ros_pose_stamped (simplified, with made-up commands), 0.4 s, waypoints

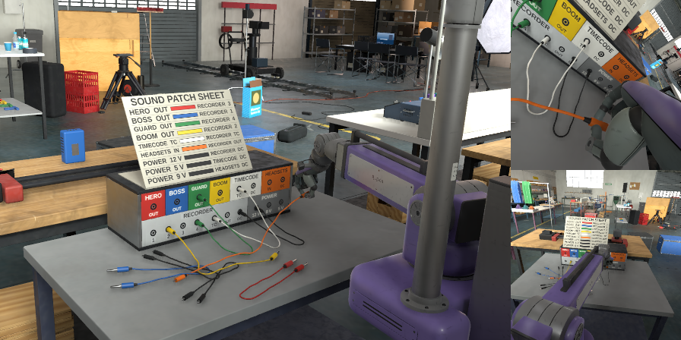R 664 -80 173, -1 -10 -99, 100 -9 0, 0, tips 16 37 104, 20 57 103, 7 33 70, -8 29 64, -17 31 57. Base. Camera -677 968 751, 81 -52 -28, -53 -85 4
pose: {position: {x: 0.6636, y: -0.0796, z: 0.1732}, orientation: {x: 0.738, y: 0.673, z: -0.038, w: 0.033}}
gripper: {position: 0.0000}
thumb: {thumb_x: 0.0158, thumb_y: 0.0373, thumb_z: 0.1041}
index: {index_x: 0.0200, index_y: 0.0567, index_z: 0.1032}
middle: {middle_x: 0.0069, middle_y: 0.0328, middle_z: 0.0700}
ring: {ring_x: -0.0075, ring_y: 0.0290, ring_z: 0.0641}
little: {little_x: -0.0167, little_y: 0.0311, little_z: 0.0568}
base: {forward: 0.0000, left: 0.0000, turn_left: 0.000}

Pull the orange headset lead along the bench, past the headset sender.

pose: {position: {x: 0.6601, y: -0.1296, z: 0.1969}, orientation: {x: 0.747, y: 0.662, z: -0.047, w: 0.042}}
thumb: {thumb_x: 0.0190, thumb_y: 0.0546, thumb_z: 0.0913}
index: {index_x: 0.0222, index_y: 0.0417, index_z: 0.0921}
middle: {middle_x: 0.0068, middle_y: 0.0328, middle_z: 0.0704}
ring: {ring_x: -0.0078, ring_y: 0.0294, ring_z: 0.0627}
little: {little_x: -0.0167, little_y: 0.0311, little_z: 0.0583}
base: {forward: -0.0001, left: -0.0001, turn_left: 0.000}
